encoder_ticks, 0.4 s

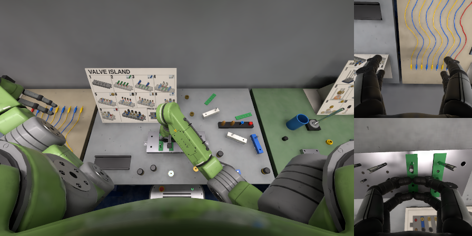R joints -39 -21 52 78 126 140 76, 357 31 39, 0 0 -100, 0 100 0, 1, tips 18 -9 131, 18 8 131, -18 7 131, -18 -8 131. L joints 50 14 83 18 67 -156 -73, 402 576 252, 0 0 -100, 0 100 0, 126, tips 18 74 147, 18 -74 147, -18 -74 147, -18 74 147. Torso joints 773. Base. Head 0 62. Camera 97 3 750, 47 0 -88, 0 -100 0
1599,1809,2638,2936,3482,3642,2907,1,18,-9,131,18,8,131,-18,7,131,-18,-8,131,2612,2212,2996,2255,2809,273,1221,126,18,74,147,18,-74,147,-18,-74,147,-18,74,147,773,0,0,2048,2048,2753

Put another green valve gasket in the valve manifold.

1599,1808,2641,2935,3479,3646,2904,35,18,-26,132,18,25,130,-18,24,131,-18,-25,131,2613,2212,2996,2255,2809,273,1221,126,18,74,147,18,-74,147,-18,-74,147,-18,74,147,773,0,0,2048,2048,2753
